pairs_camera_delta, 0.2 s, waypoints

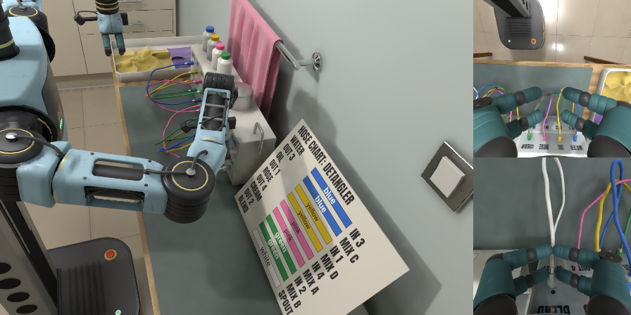R -65 -7 991, -11 71 70, -31 -69 65, 0, tips 19 -6 109, 19 8 109, -19 12 109, -19 -12 109. L -366 -309 1080, -10 71 69, -34 -68 65, 24, tips 19 20 109, 19 -20 109, -19 -20 109, -19 20 109. Base. Camera 1590, 10 -71 -69

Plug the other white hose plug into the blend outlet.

R: position x=+5 y=-1 z=+2 rotation rx=+0.1 ry=+0.1 rz=+0.0 thumb thumb_x=+0 thumb_y=+4 thumb_z=-3 index index_x=+0 index_y=-8 index_z=-6 middle middle_x=+0 middle_y=-6 middle_z=-5 ring ring_x=+0 ring_y=+7 ring_z=-5 | L: rotation rx=+0.1 ry=+0.0 rz=+0.0 grip=+1 thumb thumb_x=+0 thumb_y=+0 thumb_z=+0 index index_x=+0 index_y=+0 index_z=+0 middle middle_x=+0 middle_y=+0 middle_z=+0 ring ring_x=+0 ring_y=+0 ring_z=+0 | base forward=+0 left=+0 turn_left=+0.0
